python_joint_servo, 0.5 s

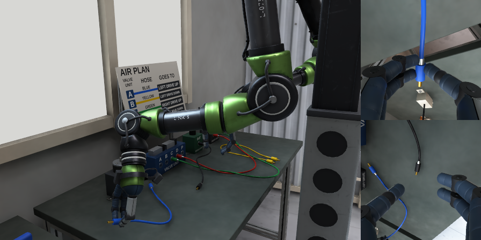R joints -50 -42 117 -45 -26 -121, 259 -73 152, 24 19 -95, -86 -40 -30, 45, tips 0 -32 146, 12 31 147, -12 30 146. L joints 17 -18 99 -34 -94 -43, 318 367 91, 24 15 -96, -82 56 -12, 6, tips 0 12 144, 12 -10 146, -12 -12 146. Torso joints 830. Base. Camera -152 847 516, 50 -83 -25, -86 -51 -2
right.servo_j([-0.878, -0.731, 2.040, -0.787, -0.455, -2.119])
right.gripper.move(0.045)
right.move_thumb(0.000, -0.032, 0.146)
right.move_index(0.012, 0.031, 0.147)
right.move_middle(-0.012, 0.030, 0.146)
left.servo_j([0.292, -0.312, 1.729, -0.589, -1.640, -0.751])
left.gripper.move(0.006)
left.move_thumb(0.000, 0.012, 0.144)
left.move_index(0.012, -0.010, 0.146)
left.move_middle(-0.012, -0.012, 0.146)
torso.move(0.830)
base.move(0.000, 0.000, 0.000)

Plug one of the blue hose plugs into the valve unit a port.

left.servo_j([0.491, -0.303, 1.730, -0.707, -1.476, -0.929])
left.gripper.move(0.000)
left.move_thumb(0.000, -0.011, 0.132)
left.move_index(0.012, 0.009, 0.138)
left.move_middle(-0.012, 0.007, 0.137)
